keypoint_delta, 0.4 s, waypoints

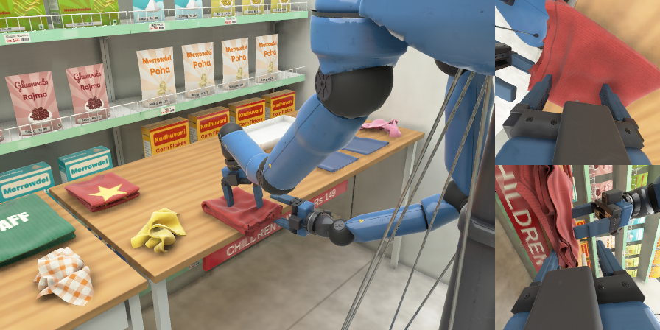R 79 620 1104, -77 0 64, -1 -100 0, 70. L -16 621 1139, 17 98 -8, -88 18 43, 94. Base. Camera 1454, -1 40 92, 100 1 0

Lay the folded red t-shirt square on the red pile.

R500500500500500500500500500 L503500494515501490505492495 B500500500
